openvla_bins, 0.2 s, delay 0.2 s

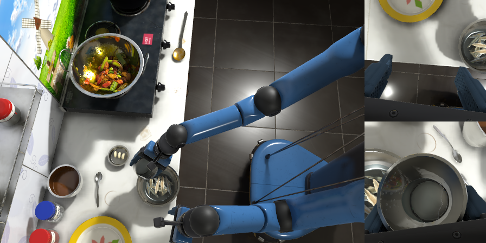R -143 171 1179, -57 55 61, -80 -55 -24, 79. L -38 334 992, -42 38 82, 18 -85 49, 94. Camera 1278, -2 -37 -93

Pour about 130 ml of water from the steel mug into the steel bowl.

130 130 129 117 136 125 189 128 128 128 128 128 128 255
